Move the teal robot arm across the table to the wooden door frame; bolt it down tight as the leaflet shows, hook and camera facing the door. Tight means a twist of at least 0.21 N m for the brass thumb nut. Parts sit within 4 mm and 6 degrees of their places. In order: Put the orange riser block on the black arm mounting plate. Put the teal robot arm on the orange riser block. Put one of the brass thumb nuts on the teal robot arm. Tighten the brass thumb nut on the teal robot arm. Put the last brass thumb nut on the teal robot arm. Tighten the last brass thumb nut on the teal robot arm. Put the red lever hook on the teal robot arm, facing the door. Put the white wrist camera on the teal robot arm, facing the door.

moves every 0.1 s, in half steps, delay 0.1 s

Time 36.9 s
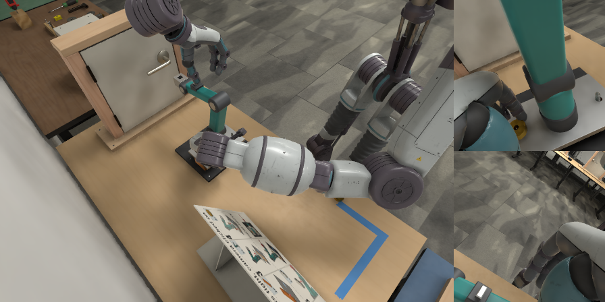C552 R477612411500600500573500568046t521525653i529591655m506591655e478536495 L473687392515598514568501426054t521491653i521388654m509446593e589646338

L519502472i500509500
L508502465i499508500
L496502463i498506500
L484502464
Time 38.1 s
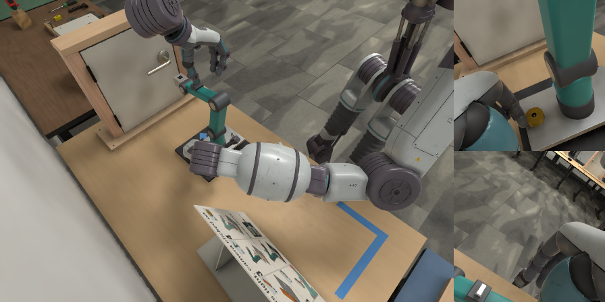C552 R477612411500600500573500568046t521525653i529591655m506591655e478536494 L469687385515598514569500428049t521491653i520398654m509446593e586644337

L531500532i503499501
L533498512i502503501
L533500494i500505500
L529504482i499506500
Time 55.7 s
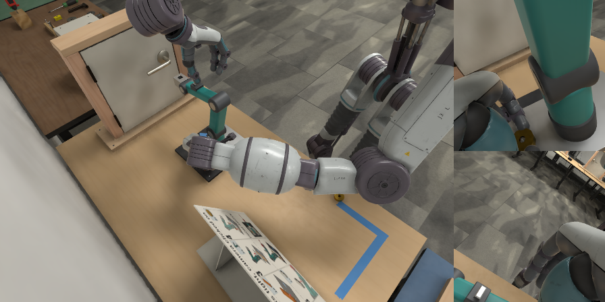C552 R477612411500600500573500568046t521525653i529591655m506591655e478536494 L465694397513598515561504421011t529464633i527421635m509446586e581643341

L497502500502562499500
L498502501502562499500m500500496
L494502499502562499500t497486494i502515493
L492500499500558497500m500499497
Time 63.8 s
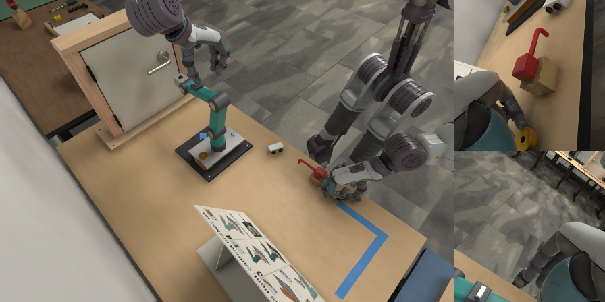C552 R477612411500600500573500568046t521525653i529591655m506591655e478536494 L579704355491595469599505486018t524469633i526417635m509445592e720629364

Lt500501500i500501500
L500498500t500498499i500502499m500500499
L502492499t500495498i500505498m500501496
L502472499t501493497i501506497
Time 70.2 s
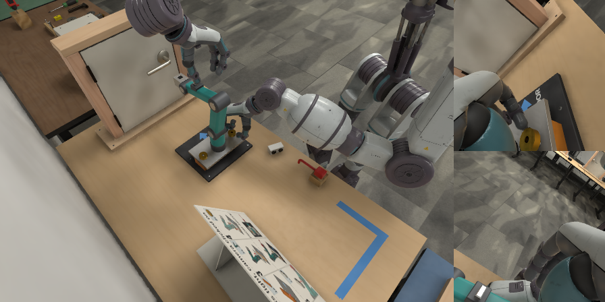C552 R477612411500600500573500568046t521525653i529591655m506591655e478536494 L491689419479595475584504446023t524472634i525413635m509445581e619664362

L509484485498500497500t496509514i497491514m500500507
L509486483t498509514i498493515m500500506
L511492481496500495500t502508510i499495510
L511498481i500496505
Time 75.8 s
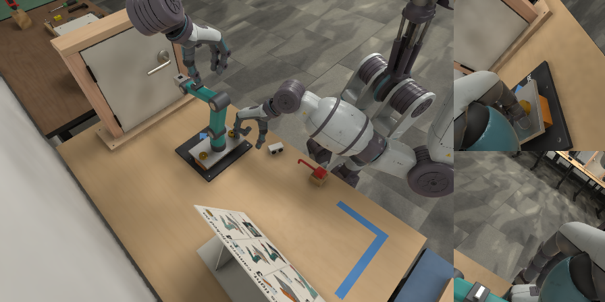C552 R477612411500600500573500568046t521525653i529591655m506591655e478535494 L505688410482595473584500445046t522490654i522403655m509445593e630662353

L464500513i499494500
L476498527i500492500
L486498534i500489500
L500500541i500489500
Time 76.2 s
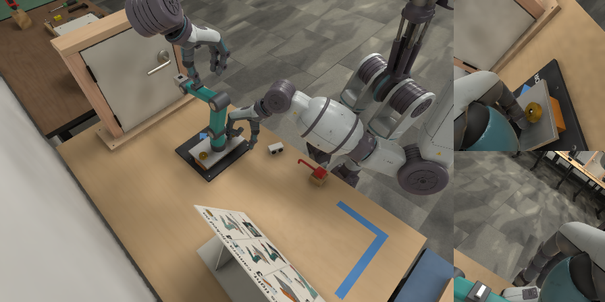C552 R477612411500600500573500568046t521525653i529591655m506592655e478535494 L498688411483594472585500447047t522490654i520399655m509445593e624663356

L511500543
L522498531i502500500
L529496520i502503500
L533498507i502506500
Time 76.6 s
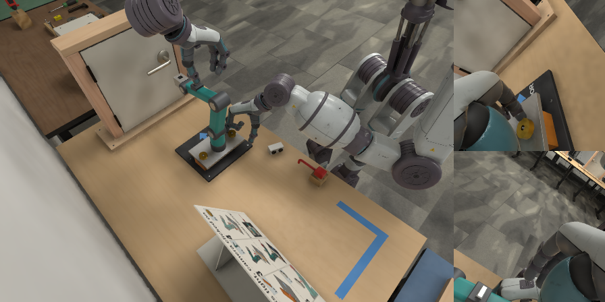C552 R476612412500600500573500568046t521525653i529591655m506591655e478536494 L500688418483594472585500447054t522490654i520386654m509445593e623664360

L535500495i502508501
L531502481i501510501
L522504470i500513501
L509504460i499513500
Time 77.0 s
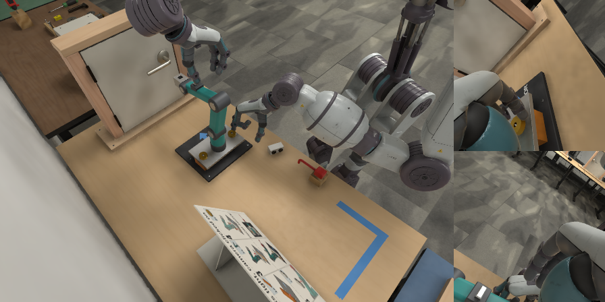C552 R477612411500600500573500568046t521525653i529591655m506591655e478536495 L505687418482595473584500446054t522490654i524385654m509445593e628664359

L497506454i497518500
L480508449i494519500
L463510453i492517500
L460504486i496501500
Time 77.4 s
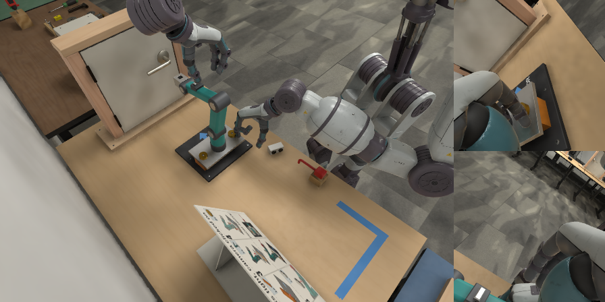C552 R477612412500600500573500568046t521525653i529591655m506592655e478536495 L506688412481594473583501444047t522490654i524401654m509445593e630662353

L466500512i499494500
L476498527i500490500
L485500532i500487500
L495502529i500487500
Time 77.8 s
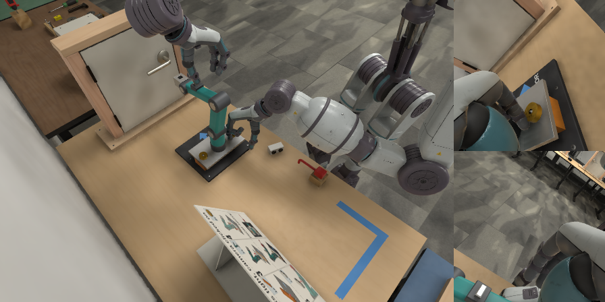C552 R477612411500600500573500568046t521525653i529591655m506592655e478536494 L498688411483594472585500447046t522490654i521401654m509445593e624663355

Li501492500
hold
Li502501501
L504500502i502503501
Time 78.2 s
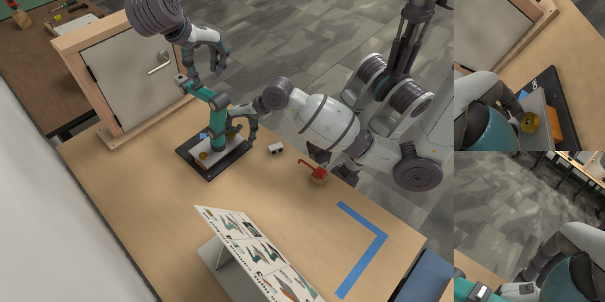C552 R477612411500600500573500568046t521525653i529591655m506591655e478536495 L498688415483594472585500447053t522490654i520388654m509445593e623663358

L507500512i502505501
L511500524i502506500
L521500527i502507500
L529500520i502508500
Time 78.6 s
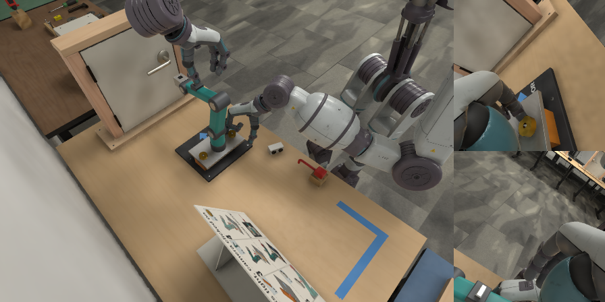C552 R477612411500600500573500568046t521525653i529591655m506591655e478536494 L499688417483594472585500447053t522490654i521388654m509445593e623664360

L533500507i501509501
L532500492i501510501
L529500479i500510500
L521500468i499511500
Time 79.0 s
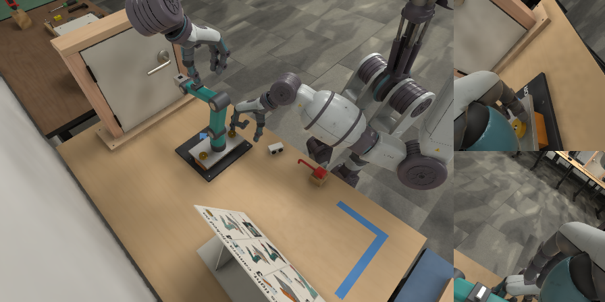C552 R477612411500600500573500568046t521525653i529591655m506592655e478536495 L505688419482595473584500446052t522490654i524390655m509445593e627664360

L510502458i498512500e514490466
L495502453i497511500
L482502458i497503500
L472502471i498496500
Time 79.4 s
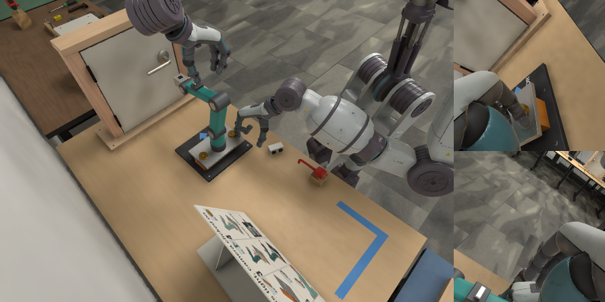C552 R477612411500600500573500568046t521525653i529591655m506591655e478535495 L506688412482594473584500446047t522490654i523401655m509445593e630663354

L467500491i499493500
L465498505i499493500
L474496503i500494500
L483492495i500493500
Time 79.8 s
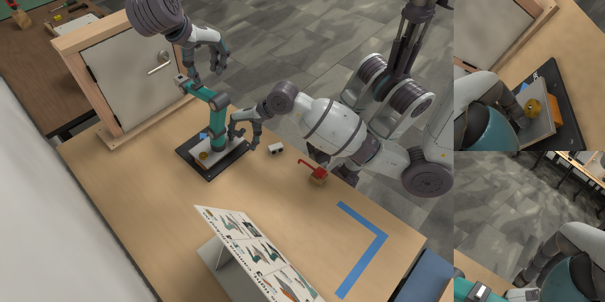C552 R477612411500600500573500568046t521525653i529591655m506591655e478535494 L500688409483595472584500446047t522490654i521399655m509445593e625662353

L491484492i501494500
L496476495i500499500
L499480498i500501500
hold
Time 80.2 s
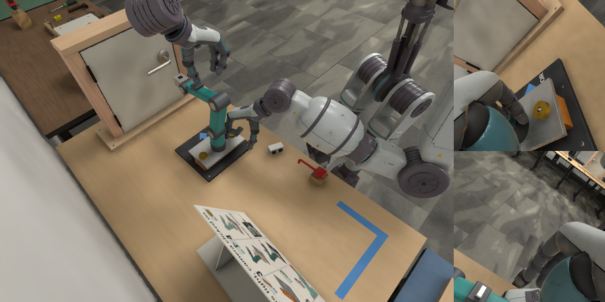C552 R477612411500600500573500568046t521525653i529591655m506591655e478535494 L498684408483595472584500446051t522490654i521392655m509445593e622662353

hold
hold
L495500509501496502500
L488500517501490502500t500498498i500504497
L482500529502484503500t501494492i501508491
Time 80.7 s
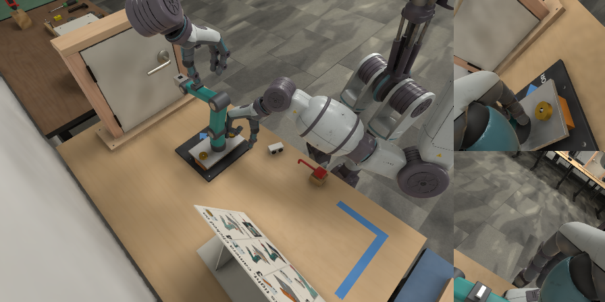C552 R477612411500600500573500568046t521525653i529591655m506591655e478535494 L497684409482595472585500447050t522490654i521393655m509445593e622662353

L476502534501482504500t502490484i502509486
L477510539501482504500t502490482i502507486e478508540
L480516536501482504500t501495490e471500515
L484526528500486503500t500498494i501503494e471494492
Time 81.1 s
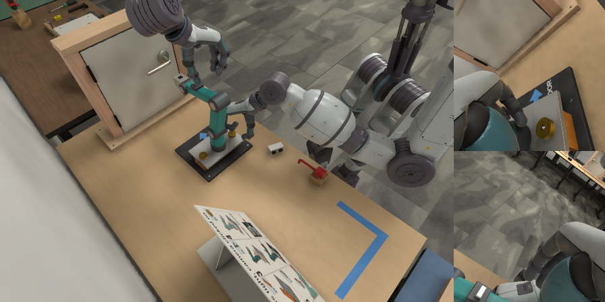C552 R477612411500600500573500568046t521525653i529591655m506591655e478536494 L493684415484595472590503457034t524479639i523405641m509445593e619664363

L488530517501490502500t500499498e478490482
L495528507501494502500e489494483
L500522503t501500500
L504516502t500500499
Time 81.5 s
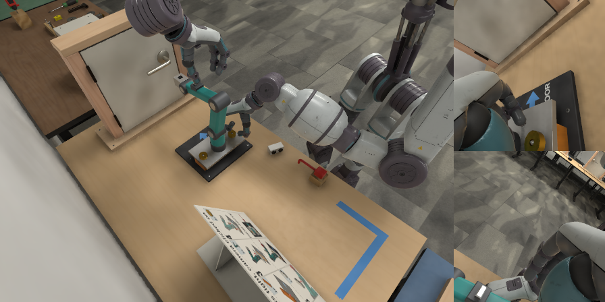C552 R477612411500600500573500568046t521525653i529591655m506591655e478535494 L491690419485594471594504465030t524476633i524408635m509445593e614663361

Lt500500499
L500498500
hold
L499502498t500499500i500501500
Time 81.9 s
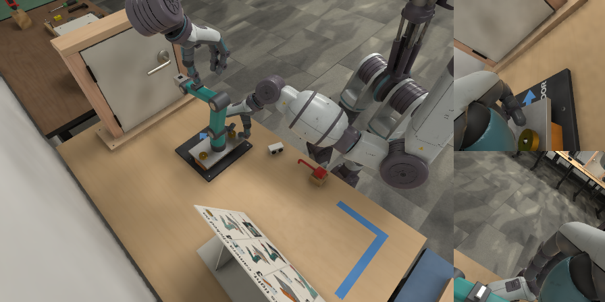C552 R477612411500600500573500568046t521525653i529591655m506591655e478536495 L491692420485594471594504465029t524476633i524408635m509445593e615663361

L499506498t500495501i501505501
L499512498
Li501505500
Lt500497500i500506500
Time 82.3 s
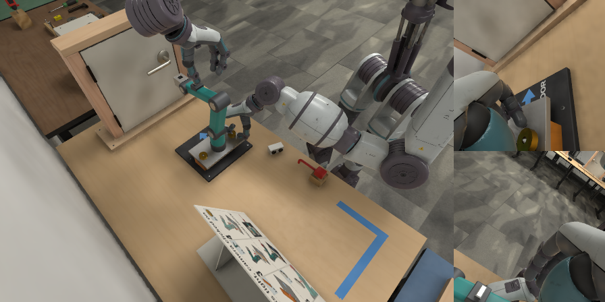C552 R477612411500600500573500568046t521525653i529591655m506591655e478536494 L491693419485595471594504465024t524472633i525412636m509445593e615663361

hold
Lt500498500i500505500
Lt500497500i501505500
Li501505500
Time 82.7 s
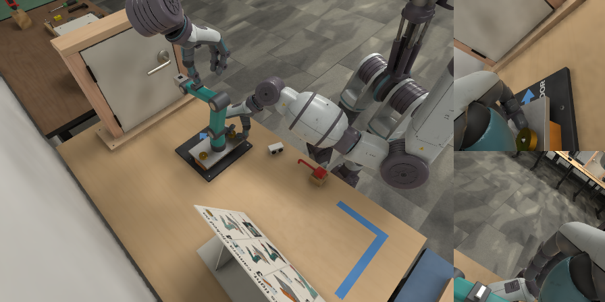C552 R477612411500600500573500568046t521525653i529591655m506591655e478536494 L491693419485595471594505465018t524469633i526417635m509445593e615663361

Lt500497500i500499500
L502504499500504500500t500498499i500503499
L502504499500522500500t501492497i501509496m500500497
L500502500500542500500t502487495i503515493m500501496
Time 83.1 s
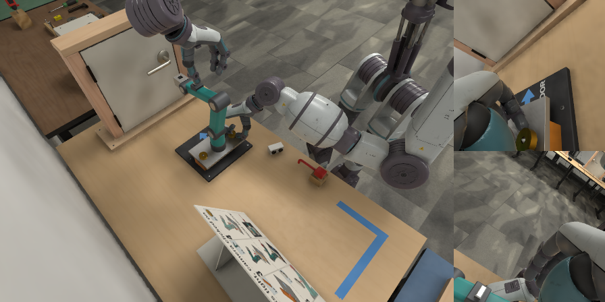C552 R477612411500600500573500568046t521525653i529591655m506591655e478536494 L491693419484595471593505464015t524467633i526419635m509445593e615663360

L499502498499554498500t502486495i503516493
L499502498500556500500t502485494i503516493m500500496
L500500500502556499500t502485495m500500496
L500500500502556499500m500500496
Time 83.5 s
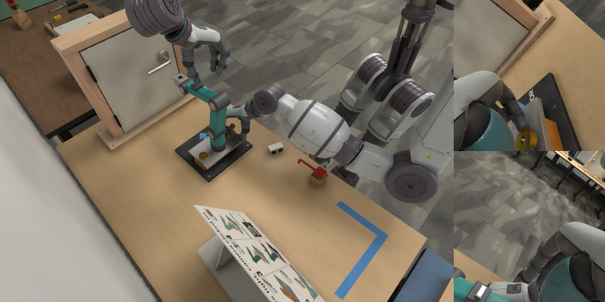C552 R477612411500600500573500568046t521525653i529591655m506591655e478536494 L490693420476594477577504436012t524466632i526421634m509446588e611657345

L500502500502556499500m500500496
L500502500502558499500
L500502500503558498500m500500496
L499502498503556498500
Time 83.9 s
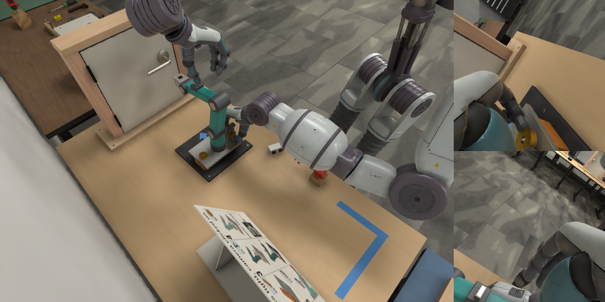C552 R477612411500600500573500568046t521525653i529591655m506591655e478536494 L490693420469594487547504412012t525465633i526421635m509446583e602646329

L499502498502556499500m500499497
L500502500502554499500
L499502498502536499500
hold
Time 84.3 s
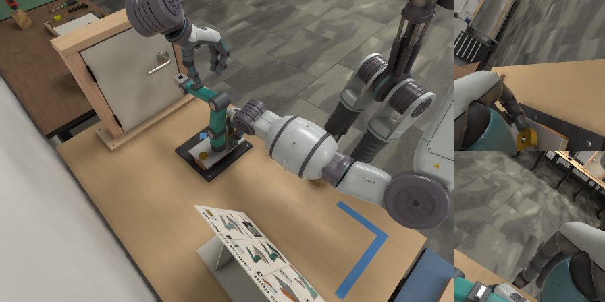C552 R477612411500600500573500568046t521525653i529591655m506591655e478536494 L490693421466594498515504401012t526465633i526421635m509445580e591635320

L500502500
hold
Lt499489496i502513495
Lt500496499i501505499
L500500500t500501500i500501500
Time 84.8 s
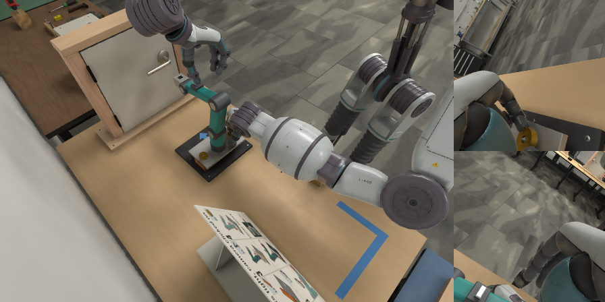C552 R477612411500600500573500568046t521525653i529591655m506591655e478536494 L490693421467594503505505400013t527465633i526420636m509445579e589633319

Li500499500
L500500500500500500500t500501499
L500498500500488500500t500501499i500499499
L500496500500472500500t500503500i500498499
L503496500500450500500t499507500i499492499m500501504
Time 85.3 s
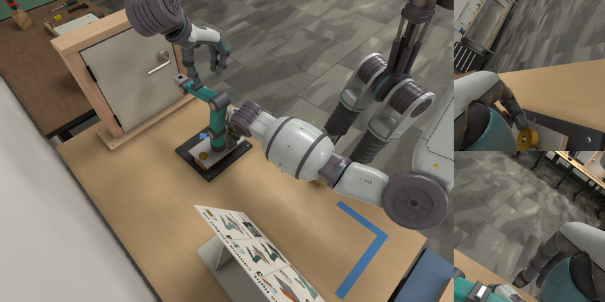C552 R477612411500600500573500568046t521525653i529591655m506591655e478536495 L490693421467594501510505401016t527467632i526418635m509445579e590634319

L503494500500430500500t498510502i499491500m500500507
L504496502498416501500t498505500m500500507
L501498502498410501500t499501500m500500508
L498500501497412502500t499498500m500500507
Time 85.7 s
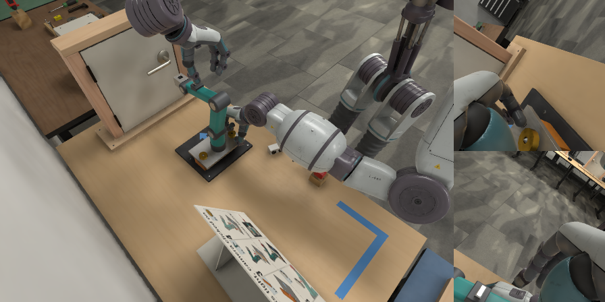C552 R477612411500600500573500568046t521525653i529591655m506591655e478536495 L490692420472595486556504417028t525476633i525409635m509445586e601645327

L497500500497416502500
L499498498497430502500
L502498499497448502500
L502498499497470502500m500500501
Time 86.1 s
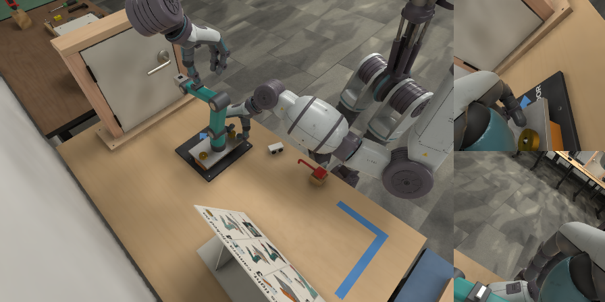C552 R477612411500600500573500568046t521525653i529591655m506591655e478536495 L491692419482595475588504453027t524474633i525409635m509445592e612659351

hold
hold
hold
L500506500t500496500i500503500
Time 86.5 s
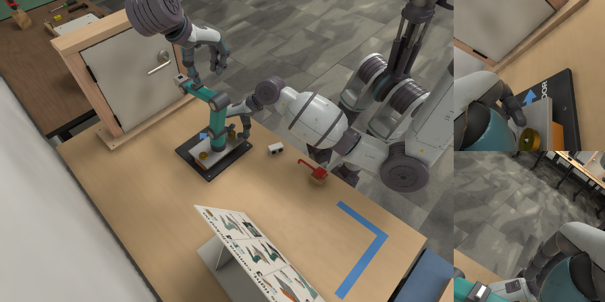C552 R477612411500600500573500568046t521525653i529591655m506591655e478536494 L491692419485595472594505465027t524474633i525409635m509445593e613662357

L501510502t500495500i500505500
L501510502t500495500
Li501505500
Li500505500
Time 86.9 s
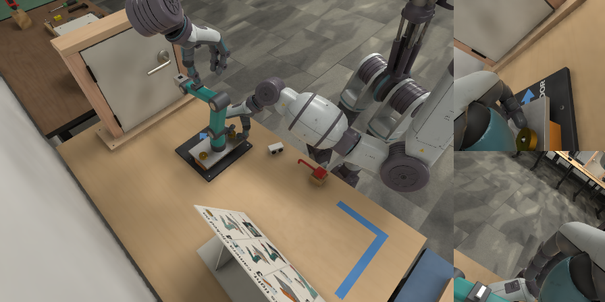C552 R477612411500600500573500568046t521525653i529591655m506591655e478536494 L491693419485595471594505465020t524470633i525414635m509445593e614662358

Lt500499500i500505500
Lt500498500i500505500
L499502498500504500500t500497500i500505500
L499502498500522500500t501496500i500499500
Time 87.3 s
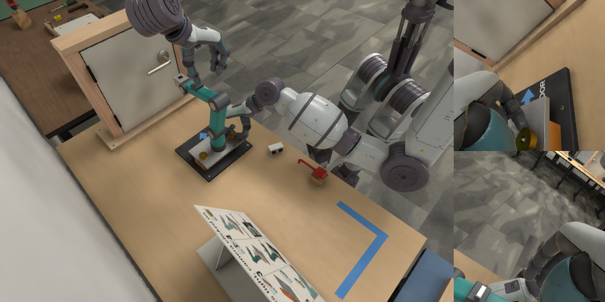C552 R477612411500600500573500568046t521525653i529591655m506591655e478536494 L491693419485595472594505465015t524467633i526419635m509445593e614662358

L500502500498542501500t501498499i501502499
L499502498500552500500t501493497i501508496m500500497
L499502498500556500500t501487495i503515494m500501496
L499502498502556499500t501486495i503516493
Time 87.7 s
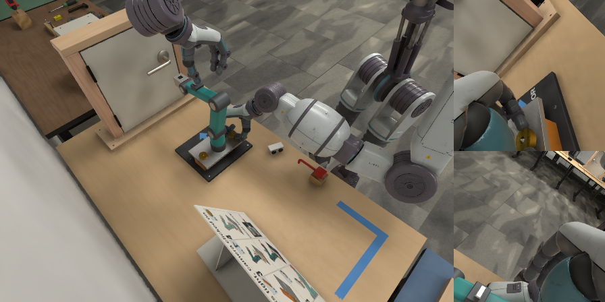C552 R477612411500600500573500568046t521525653i529591655m506591655e478536494 L491693420477594476580504440013t525465632i526420635m509445591e611658347

L499502498502556499500t500485495i503516493m500500496
L499502498502558499500t498485495m500500496
L498500497502558499500m500500496
L496502495502558496500m500500496
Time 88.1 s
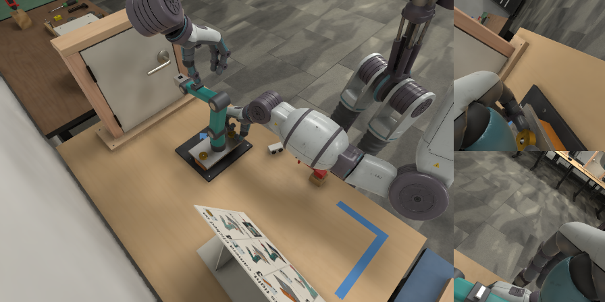C552 R477612411500600500573500568046t521525653i529591655m506592655e478536494 L491693420469594486551504414010t528464632i526421635m509446586e603648331

L495502497502556496500
L496502498502556499500t496487495i503516492m500500496
L496502498502554499500
L494502499502538499500t494488496m500499497
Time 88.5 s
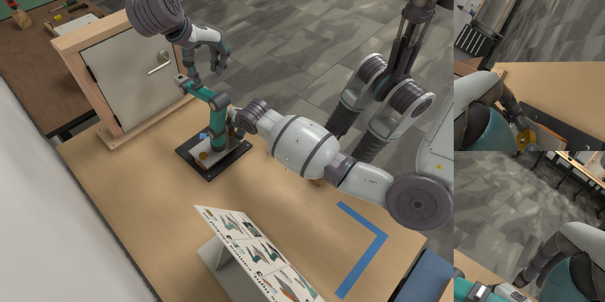C552 R477612411500600500573500568046t521525653i529591655m506591655e478536494 L490693421466594498516504401010t530463631i526421636m509446582e593635319

hold
hold
hold
Lt496494498i502509496
L497500500499504498500t500500499i500501500
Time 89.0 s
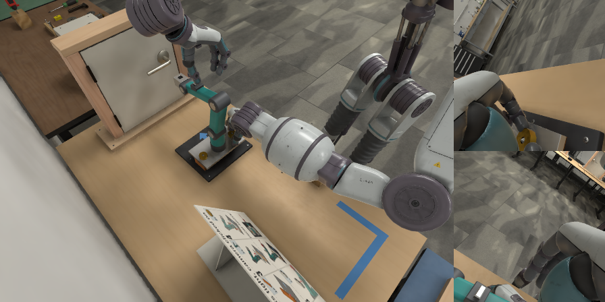C552 R477612411500600500573500568046t521525653i529591655m506591655e478536494 L490693421467594503506505400010t531463631i526421636m509445580e588631317

Lt500501500i500499500
hold
Lt499501500i500499500
Lt499502500i500499500
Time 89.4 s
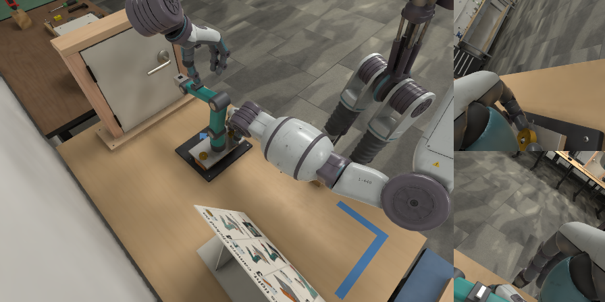C552 R477612411500600500573500568046t521525653i529591655m506591655e478536495 L490693421467594503504504400012t532464631i526419636m509445580e588631317

Lt498506501i499495500m500500501
Ri500501500 Lt495507500i499490499m500501506
Rt500493501i501509502m500504501 Lt493511502i498487499m500502509
Rt500480502i502522503m501516502 Lt495507501i499492499m500501509
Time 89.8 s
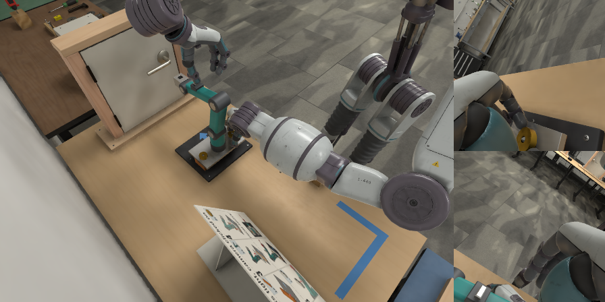C552 R477612411500600500573500568047t521524653i530592655m506592655e478536494 L490693421467594503504504400022t529471631i525412635m509446583e587631317

Rt500469500i503528501m502528502 Lt497503501i500498500m500500507
Rt501474499i503524498m503528500 Li500502500
Rt500481496i502516496m502523497
Lm500499501
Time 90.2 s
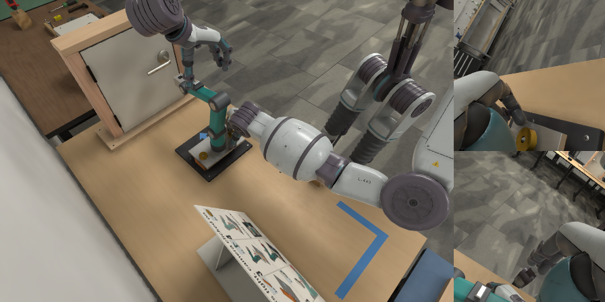C552 R477612411500600500573500568109t522493654i533623656m508621656e478536494 L490693421467594503504504400029t525476633i524408635m509446592e587631317

hold
hold
Rt500499500
R508500497500506500500t500509502i501500500m500496501 L504488492
R521502491500522500500t500513502i501496500m500492501 L513464477500500497500
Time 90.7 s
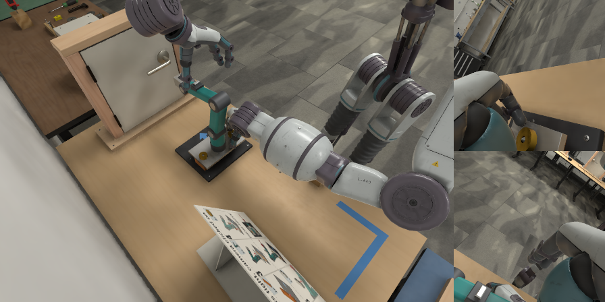C552 R477612411500600500573500568119t521486652i533625655m509630654e478536494 L490693421467594503504504400029t525476633i525408635m509445593e587631317

R537502486500536500500t500515501i500493499m500489500e502502512 L527450453499500493500
R548504480500548500500t500512500i500494499m500489500e501502517 L544458430500500490500
R555504476500554500500t500510500m500489500e502504522 L556470417498500488500
R558508477499556498500t500510500i500496499m500489500e501510530 L563482409499500486500
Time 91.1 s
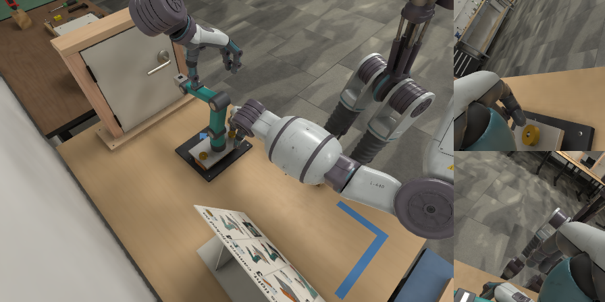C552 R483612409499600500586500551095t521503653i533617656m509619654e478536496 L495685413470595503504504400029t525476633i525408635m509445593e591625310

R555504479499556498500t500510500i500493500m500489500e502506534 L549482405499500486500
R551504480499556498500t500511500i500490500m500489500e503504536 L533484397499500483500
R552504479499556498500t500509500i500489500m500489500e504504537 L499482396499500483500
R552504479496556498500t500509500i500490500m500489500e507502541 L457480401498502481500
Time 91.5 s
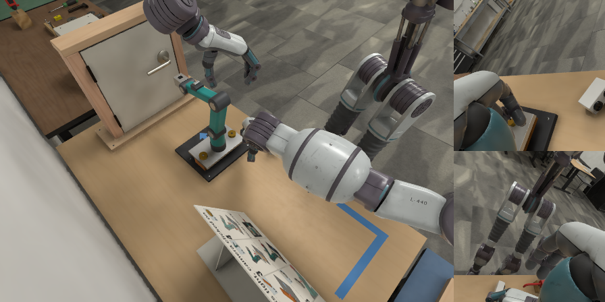C552 R494614404499600501599501514072t521515653i533609655m509605655e479537502 L506681393479598502505503400029t525476633i525408635m509445593e602617298

R554510478496556498500t500501500i500490500m500495500e507502541 L426482416498502481500
R554516478498556497500t500501500i500490500m500495500e506502539 L408482435498500481500
R555518479498556497500t500502500i500495500m500497500e506498533 L398484449498500484500
R557518478497556500500i500496500e506494533 L395488455497500487500
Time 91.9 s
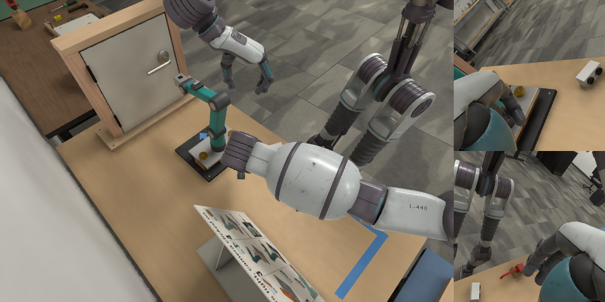C552 R505616399499600501597501474055t521521653i533596655m509595655e480536509 L494677376491600501504502400029t525476633i525408635m509445593e594611297

R557520478497556500500t500503499i500497499m500498499e507488528 L403490462497500490500
R557524478497556500500t500500499i500499500m500499500e507480518 L425492473497498492500
R555530479497556500500t500501500e506470511 L451494483496500495500
R555534479497556500500t500500501e506456495 L477496490
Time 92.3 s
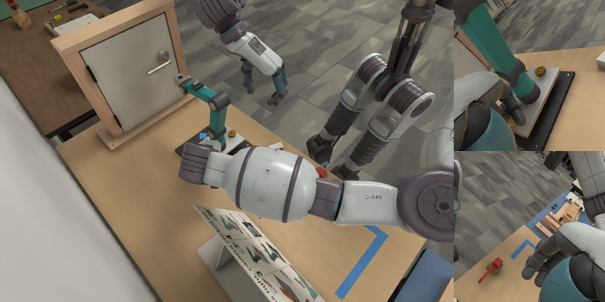C552 R516620395500600502579501439048t521524653i533591654m509592654e481533513 L476675368499600501504501400029t525476633i525408635m509445593e577608305

R552534482497550500500e505444478
R543526484496540501500e507436467
R534524488496532501500e510424451
R528522490497528500500e512428444 L500500500
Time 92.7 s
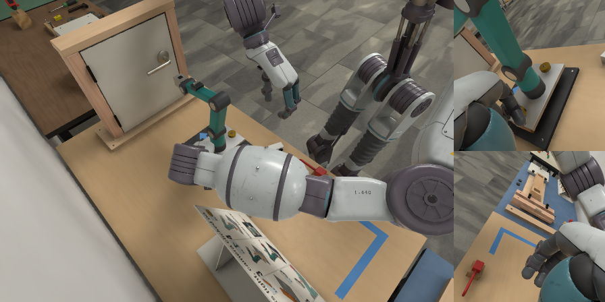C552 R526627391500600501554501416048t521524654i533593655m509592655e482522508 L473674367500600500504500400029t525476633i525408635m509445593e574607306

R529524492499526498500e505464455
R531528491500526500500e491524482
R531532491500528500500e479584509
R527528489498528501500
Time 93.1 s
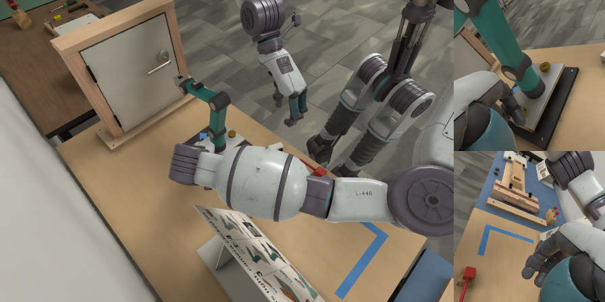C552 R532632389500600501536501407048t521524654i533593655m509592655e483515500 L473674367500600500504500400029t525476633i525408635m509445593e574607306

R530534489498532501500
R537548486498536501500
R545558482498542501500
R547564478498548501500
